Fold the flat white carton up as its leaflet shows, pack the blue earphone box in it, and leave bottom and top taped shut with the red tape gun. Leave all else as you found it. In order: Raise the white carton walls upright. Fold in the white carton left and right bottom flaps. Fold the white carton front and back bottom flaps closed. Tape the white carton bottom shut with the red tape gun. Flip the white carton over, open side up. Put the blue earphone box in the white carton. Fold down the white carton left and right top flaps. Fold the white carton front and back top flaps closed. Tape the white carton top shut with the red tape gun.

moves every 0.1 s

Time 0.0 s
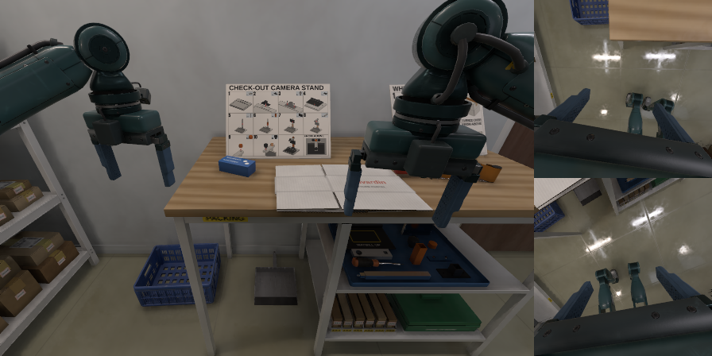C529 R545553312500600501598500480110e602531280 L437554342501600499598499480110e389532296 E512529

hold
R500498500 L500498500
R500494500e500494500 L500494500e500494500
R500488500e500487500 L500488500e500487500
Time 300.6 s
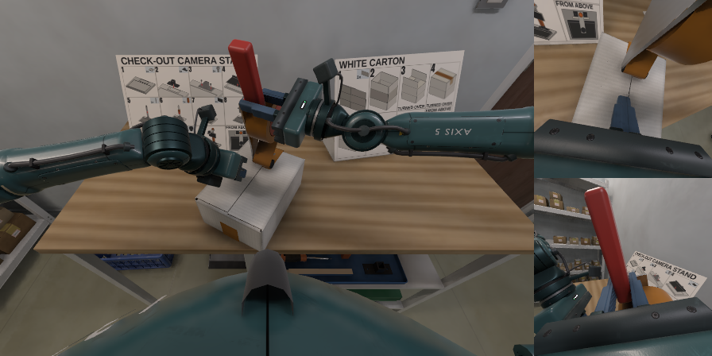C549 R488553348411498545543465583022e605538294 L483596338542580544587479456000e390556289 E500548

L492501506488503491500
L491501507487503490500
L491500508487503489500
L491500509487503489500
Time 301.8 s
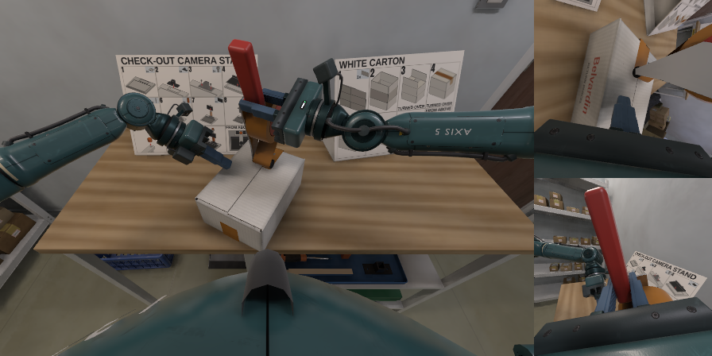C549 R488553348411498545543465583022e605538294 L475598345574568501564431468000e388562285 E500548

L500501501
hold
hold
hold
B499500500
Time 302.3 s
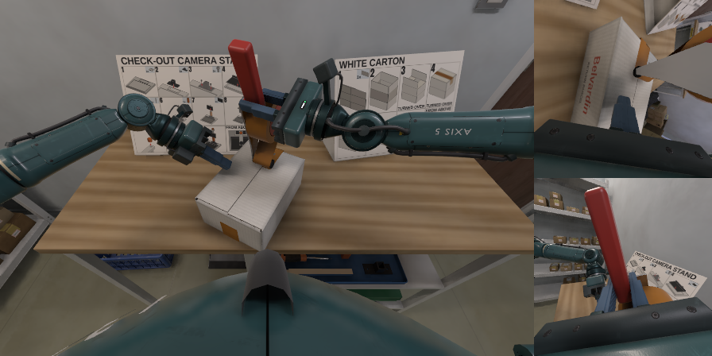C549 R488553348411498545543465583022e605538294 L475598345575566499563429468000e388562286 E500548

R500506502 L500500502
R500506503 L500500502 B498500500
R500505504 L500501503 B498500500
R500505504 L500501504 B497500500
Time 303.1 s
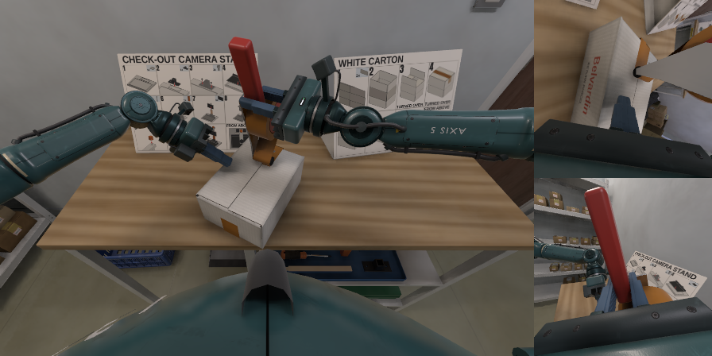C549 R488553351411498545543465584022e604540295 L475598348575566499563429468000e390562287 E500548

R500505507 L500500506 B495500500
R500505507e498506501 L500501507 B494500500
R501505508 L500501507 B493500500
R500506508 L500501507 B493500500
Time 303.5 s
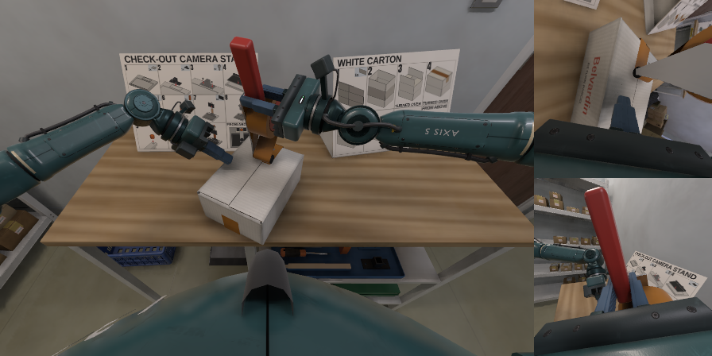C549 R488554354411498545543465584022e604543296 L475599351575566499563429468000e391562289 E500548

R500506508 L500500508 B493500500
R500505509 L500500508 B492500500
R500505509 L499501508 B492500500
R500505509 L500500508 B492500500
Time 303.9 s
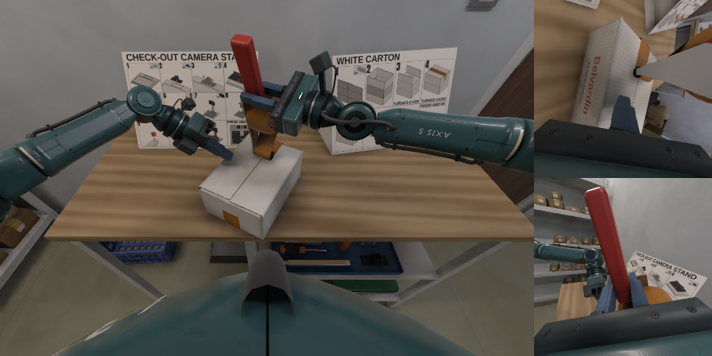C549 R488554357411498545543465584022e603547296 L475599354575566499563429468000e394563291 E500548

R500505510 L500500509 B492500500
R500505510 L500501509 B492500500
R501505510 L500500509 B492500500
R501505511e491536496 L500500509 B491500500
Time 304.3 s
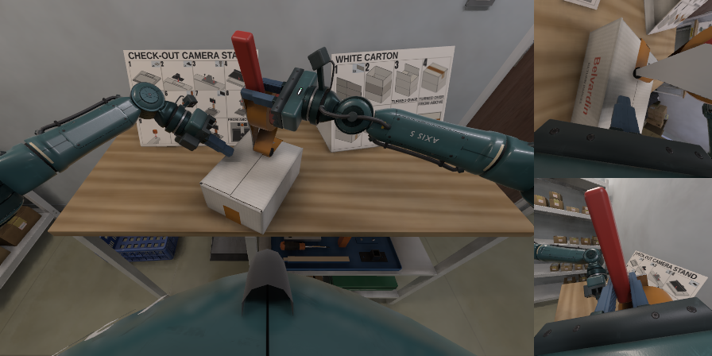C549 R488554361411499545543466584022e601557295 L475599358575566499563429468000e396563293 E500548

R501506510 L500500509e504497506 B491500500
R501506510 L500500509 B492500500
R500506510 L500500509 B492500500
R500506510 L500501508 B492500500
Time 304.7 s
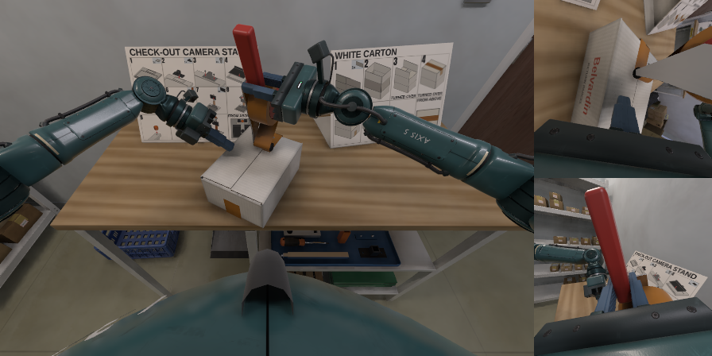C549 R488553365411499545543466584022e597564295 L475598362575566499563429468000e399561295 E500548

R500506509 L500501508 B492500500
R500506509 L500500509 B492500500
R501506509 L501500508 B493500500
R501506509 L500500507 B493500500
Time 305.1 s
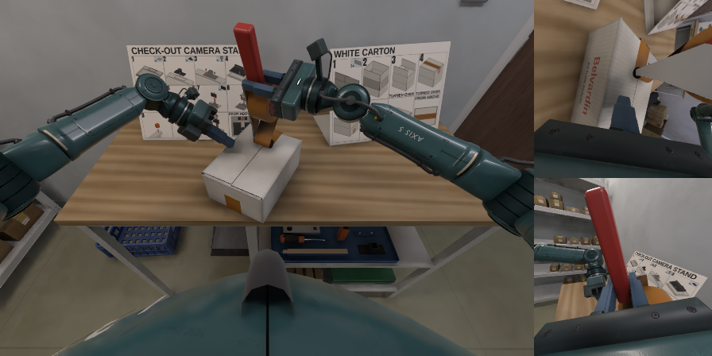C549 R488553368411498545543466584022e595567296 L475598365575566499563429468000e401560297 E500548

R500506509 L500501507 B494500500
R500506508 L500500507 B494500500
R500506507 L500500507 B494500500
R500506507 L500501506 B495500500
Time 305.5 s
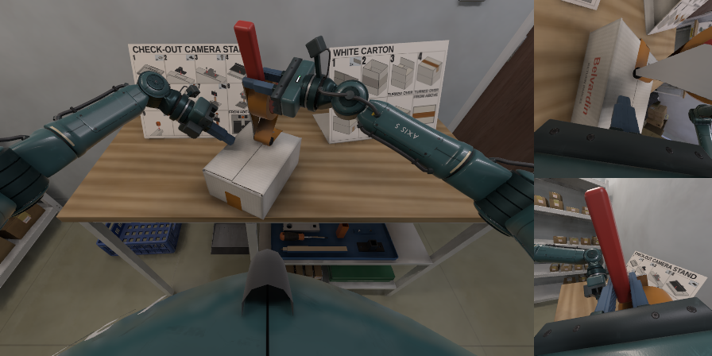C549 R488553371411498545543466584022e593568296 L475598368575566499563429468000e404560299 E500548

R500506506 L500501505 B496500500
R501506506 L500501505 B496500500
R500506505 L500500503 B496500500
R500506504 L500500502
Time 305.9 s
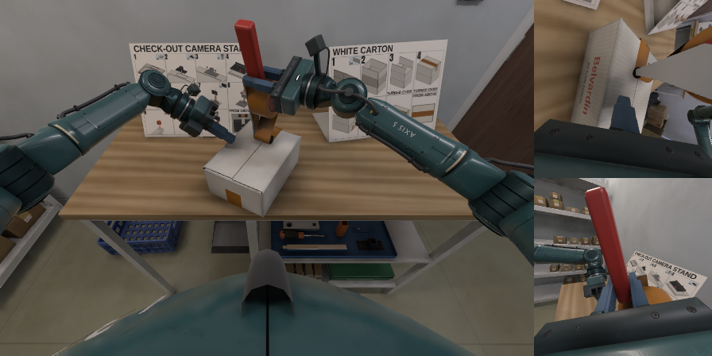C549 R488553373411498545543466584022e591569297 L475598370575566499563429468000e406560300 E500548

R500506504 L500501503 B498500500
hold
hold
L500500501
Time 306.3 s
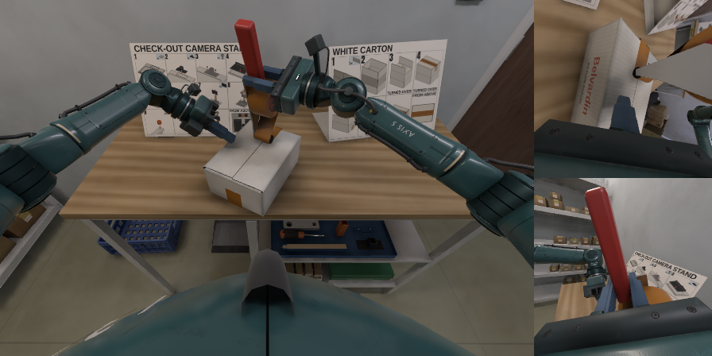C549 R488553373411498545543466584022e591570297 L475598370575566499563429468000e406560300 E500548

hold
hold
R500500500500500500500 L500503500
R500501500 L500506500
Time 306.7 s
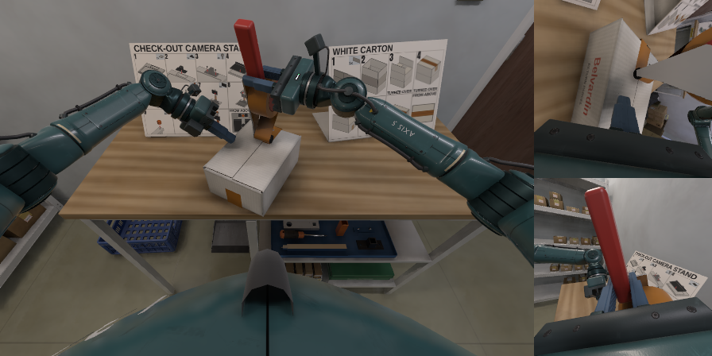C549 R488553373411499545543466584022e591569297 L475598370575566499563429468000e406560300 E500548

L500508500
R500502500 L500507499
L500507499
R500503500 L500507500
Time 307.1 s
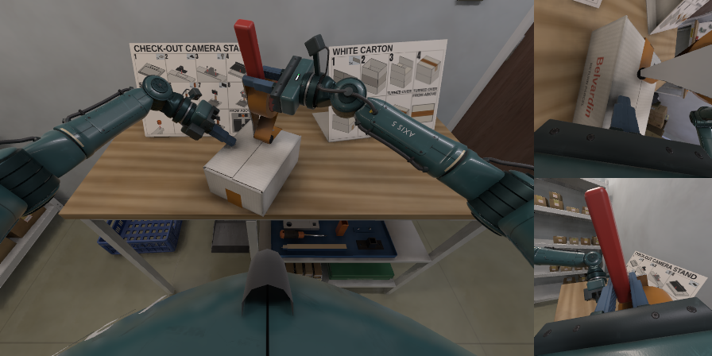C549 R488553373411498545543466584022e591569297 L475601370575566500562429468000e407561300 E500548

hold
hold
hold
R499503499
R497503495500500500500
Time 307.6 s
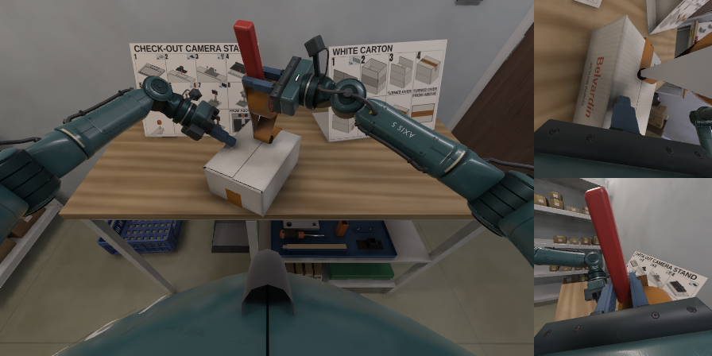C549 R487553372411498545543465583022e591569297 L475601370575566500562429468000e407562300 E500548

R494503490501500499500
R492503486501500499500
R491504484501500499500
R490504483502499499500
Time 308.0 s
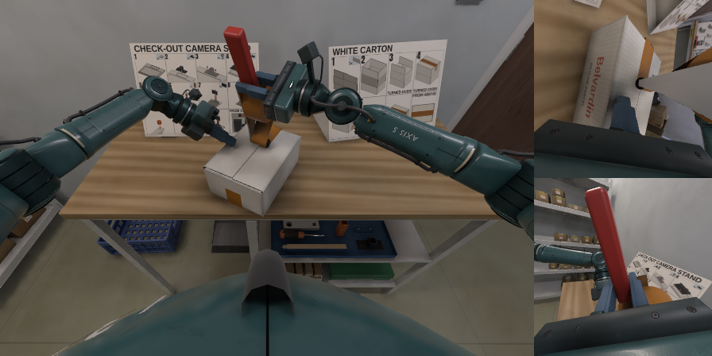C549 R484553366411498545542461582022e594564297 L475601370575566500562429468000e407562300 E500548

R489504482502499499500e509455508
R491504485501500499500
R495504488500501499500
R493504486501500499500
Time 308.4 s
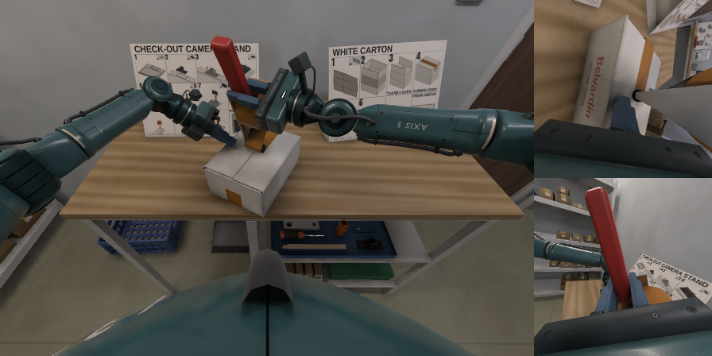C549 R480554359411498545542457580022e596546300 L475601370575566500562429468000e407562300 E500548

R492505484501500499500e496474504 Le500501500
R491504483500500499500
R491504482500500499500
R491504482500499499500
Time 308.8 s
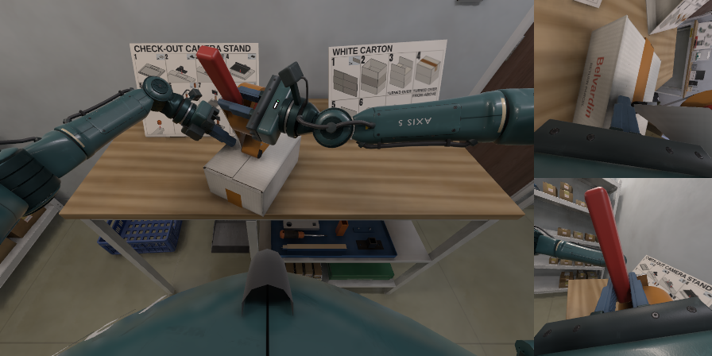C549 R477554351411498545541453578022e594535302 L475601370575566500562429468000e407562300 E500548

R491504482500499499500
R490505482500500500500
R489505482500500500500
R490504483500499499500e490492504
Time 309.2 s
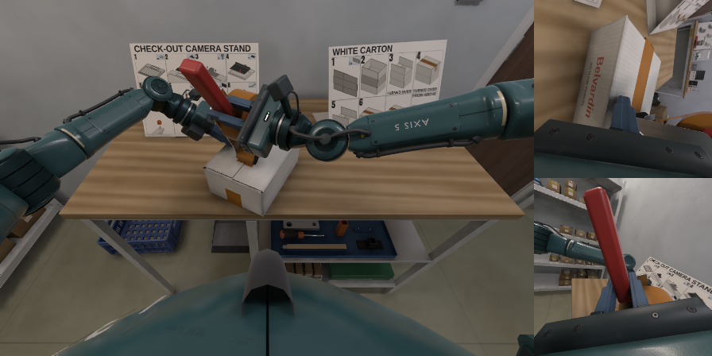C549 R473555344411498546540449576022e591531303 L475601370575566500562429468000e407562300 E500548

R490504483500499499500
R489504482500500500500
R489504482500499500500
R489504483500499500500e489495504
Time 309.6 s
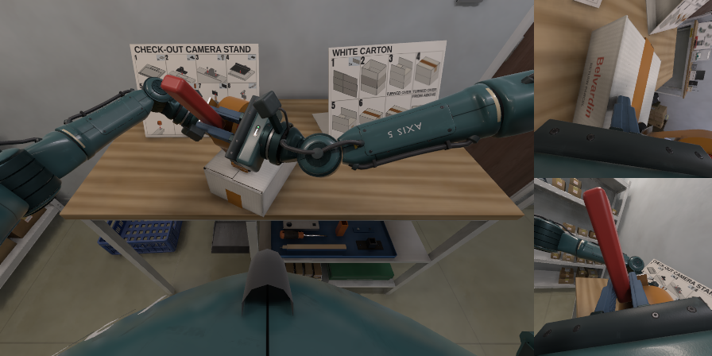C549 R469556336411498545539446574022e587528305 L475601370575566500562429468000e407562300 E500548

R491504486500499500500
R494503491
R496502495
hold
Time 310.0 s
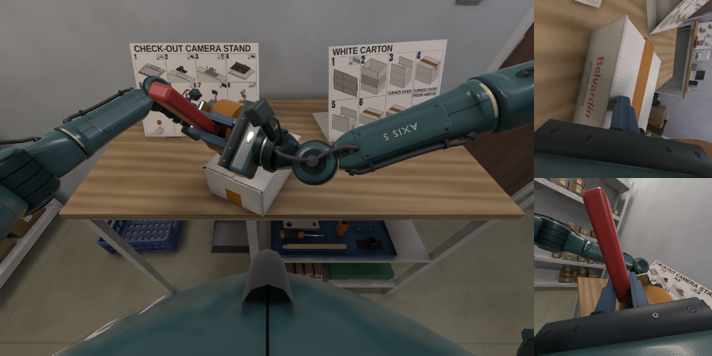C549 R467556333411498545538444574022e584526305 L475601370575566500562429468000e407561300 E500548

hold
R499502500498500501500
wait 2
R499501500497499501500 L500507500
R499500500 L499508500
R499499500496500502500
